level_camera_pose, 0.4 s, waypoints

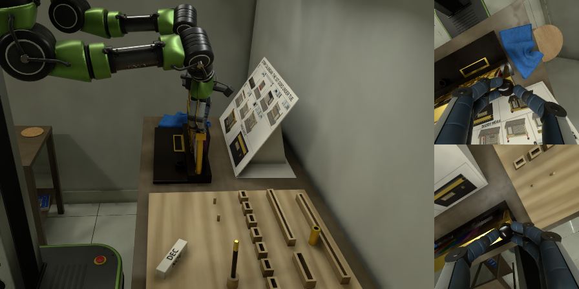R -12 438 907, 1 100 0, -29 1 -96, 18, tips 0 -20 144, 12 15 146, -12 14 146. L -54 438 1225, 0 100 0, 39 0 92, 18, tips 0 19 145, 12 -15 146, -12 -17 146. Base. Camera 1423, 4 48 88, 100 -7 0
R497610477501600500471501404018t500500500i500500500m500500500 L487609556500600500539500592018t500500500i500500500m500500500 B500500500

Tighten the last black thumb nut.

R497610477500600500453500412003t500516494i500485494m500487495 L487610556500600500557500582003t500482493i500512496m500515494
